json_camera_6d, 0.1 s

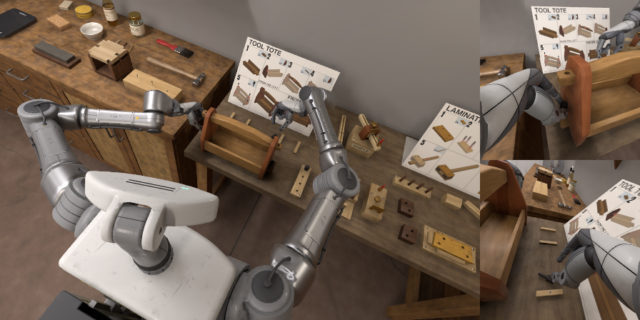R 159 -151 1150, -29 65 70, -63 -68 37, 14, tips 15 29 134, 17 71 135, 6 48 80, -11 43 72. L -146 -137 1104, 42 68 60, -44 73 -52, 3, tips 16 -37 134, 17 -65 135, 7 -48 68, -11 -46 60. Base. Camera 1815, 10 -54 -84
{"right": {"position": [0.159, -0.151, 1.150], "rotation": [-0.716, 0.336, -0.612, -0.633, -0.682, 0.366], "gripper": 0.014, "thumb": [0.015, 0.029, 0.134], "index": [0.017, 0.071, 0.135], "middle": [0.006, 0.048, 0.080], "ring": [-0.011, 0.043, 0.072]}, "left": {"position": [-0.146, -0.137, 1.104], "rotation": [0.796, 0.047, -0.604, -0.440, 0.730, -0.523], "gripper": 0.003, "thumb": [0.016, -0.037, 0.134], "index": [0.017, -0.065, 0.135], "middle": [0.007, -0.048, 0.068], "ring": [-0.011, -0.046, 0.060]}, "base": [0.000, 0.000, 0.000]}

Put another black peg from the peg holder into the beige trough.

{"right": {"position": [0.161, -0.150, 1.149], "rotation": [-0.716, 0.336, -0.612, -0.633, -0.682, 0.366], "gripper": 0.014, "thumb": [0.015, 0.029, 0.134], "index": [0.017, 0.071, 0.135], "middle": [0.006, 0.048, 0.079], "ring": [-0.011, 0.043, 0.072]}, "left": {"position": [-0.145, -0.135, 1.103], "rotation": [0.796, 0.047, -0.604, -0.440, 0.730, -0.523], "gripper": 0.000, "thumb": [0.017, -0.048, 0.130], "index": [0.018, -0.054, 0.133], "middle": [0.007, -0.048, 0.068], "ring": [-0.011, -0.046, 0.060]}, "base": [0.000, 0.000, 0.000]}
